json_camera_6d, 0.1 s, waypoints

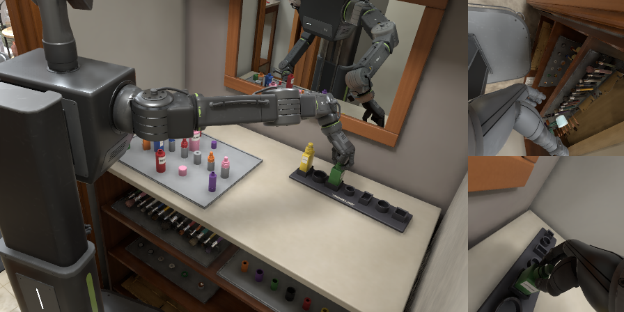R 345 26 1262, -8 82 56, 76 41 -50, 18, tips 13 24 104, 20 54 106, 5 54 105, -8 35 48, -18 33 44. L -495 198 1268, 92 -33 22, -18 -83 -52, 81, tips 13 10 103, 18 -89 104, 3 -90 105, -11 -90 102, -24 -88 86. Base. Camera 1621, 8 -83 -56
{"right": {"position": [0.345, 0.026, 1.262], "rotation": [0.642, -0.391, 0.659, 0.762, 0.414, -0.498], "gripper": 0.018, "thumb": [0.013, 0.024, 0.104], "index": [0.020, 0.054, 0.106], "middle": [0.005, 0.054, 0.105], "ring": [-0.008, 0.035, 0.048], "little": [-0.018, 0.033, 0.044]}, "left": {"position": [-0.495, 0.198, 1.268], "rotation": [-0.361, -0.439, 0.823, -0.175, -0.835, -0.522], "gripper": 0.081, "thumb": [0.013, 0.010, 0.103], "index": [0.018, -0.089, 0.104], "middle": [0.003, -0.090, 0.105], "ring": [-0.011, -0.090, 0.102], "little": [-0.024, -0.088, 0.086]}, "base": [0.000, 0.000, 0.000]}

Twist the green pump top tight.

{"right": {"position": [0.344, 0.027, 1.262], "rotation": [0.657, -0.378, 0.653, 0.750, 0.420, -0.512], "gripper": 0.003, "thumb": [0.014, 0.039, 0.099], "index": [0.019, 0.045, 0.102], "middle": [0.005, 0.046, 0.102], "ring": [-0.008, 0.034, 0.048], "little": [-0.018, 0.034, 0.044]}, "left": {"position": [-0.496, 0.198, 1.267], "rotation": [-0.361, -0.439, 0.823, -0.177, -0.834, -0.522], "gripper": 0.081, "thumb": [0.013, 0.010, 0.103], "index": [0.018, -0.089, 0.104], "middle": [0.003, -0.090, 0.105], "ring": [-0.011, -0.090, 0.102], "little": [-0.024, -0.088, 0.086]}, "base": [0.000, 0.000, 0.001]}
